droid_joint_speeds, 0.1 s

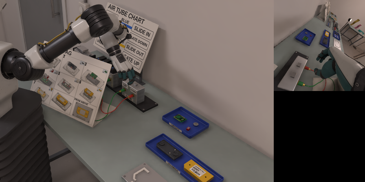R joints -22 133 100 -83 82 -33, 370 -471 1018, 11 -8 -99, -55 -83 1, 27, tips 14 26 124, 24 68 125, 6 68 125, -10 41 63, -21 39 56. Torso joints 305. Base. Camera -930 -972 1858, 79 28 -54, 35 -94 4

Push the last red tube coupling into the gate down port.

[0.67, 0.02, 0.42, -0.37, 0.24, 0.44, 0.71, 0.000, 0.000, 0.000, 0.000, 0.000, 0.000, 0.000, 0.000, 0.000, 0.000, 0.000, 0.000, 0.000, 0.000, 0.000, 0.000, 0.000, 0.000, 0.00]
